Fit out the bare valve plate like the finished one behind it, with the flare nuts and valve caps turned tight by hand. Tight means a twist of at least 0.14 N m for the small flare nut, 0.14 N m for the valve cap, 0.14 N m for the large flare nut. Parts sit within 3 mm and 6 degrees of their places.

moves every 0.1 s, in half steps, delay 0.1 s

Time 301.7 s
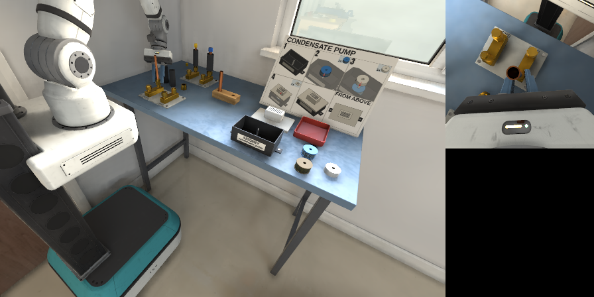C540 R435599465498587451400501507021e419473440

R498502501500538500500
R498502501500538500500
R498502501500540500500
R498500501500540500500
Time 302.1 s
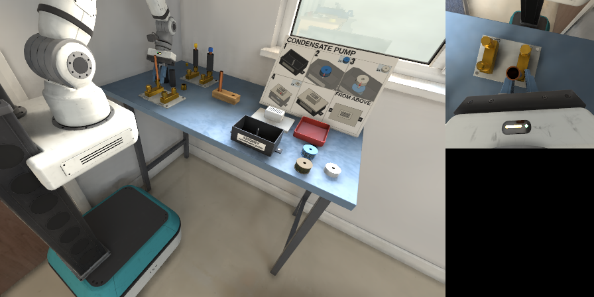C540 R435599465484587454406501534021e423474440

R498500501502532499500
hold
hold
R500500500500502500500
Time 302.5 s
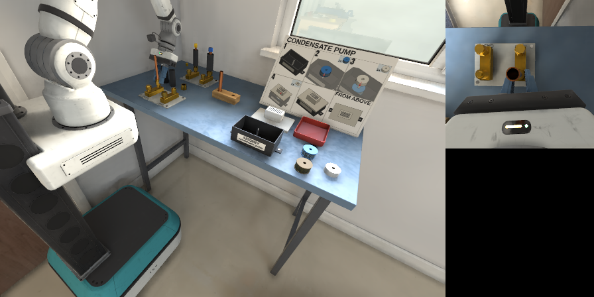C540 R435599465478587457412501547021e425474439

R498502501500516500500
R498502501500530500500
R498502501500538500500
R498502501500538500500
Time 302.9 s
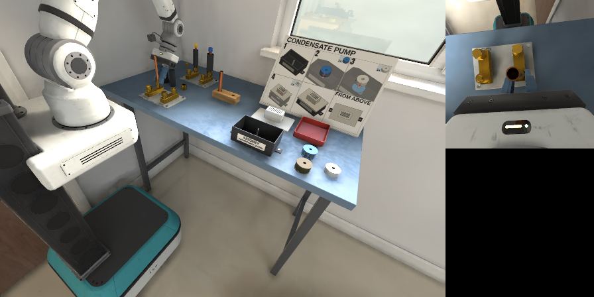C540 R435599465471587461421501561021e427473438

R498502501500540500500
R498500501500540500500
R498502501500540500500
R498502501500538500500
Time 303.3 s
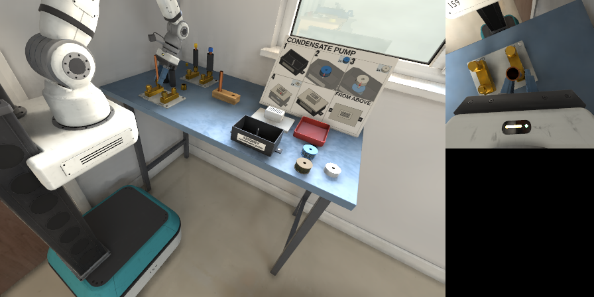C540 R435599466461587470441501581021e430473435

R498502501500538500500
R498500501500540500500
R498500501500540500500
R498502501500540500500
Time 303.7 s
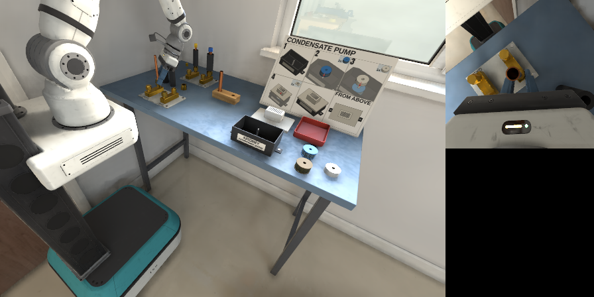C540 R436599466454587484469501595021e432471431

R499502503500538500500
R499502503500538500500
R499502503500540500500
R499502503500540500500
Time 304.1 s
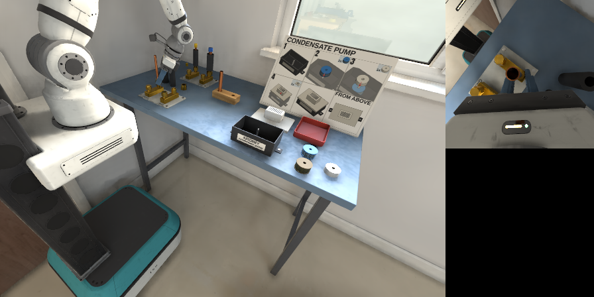C540 R436599466452587496493501600021e433470427

R499502503500540500500
R499502503500538500500
R499502503500538500500
R499500503500540500500
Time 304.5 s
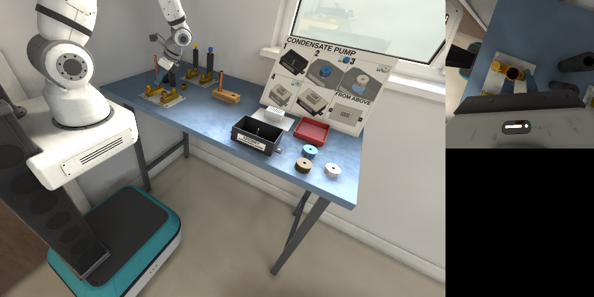C540 R436599466452587509521501598021e433468423

R499502503500540500500
R499502503500538500500
R499502503500538500500
R499502503500540500500
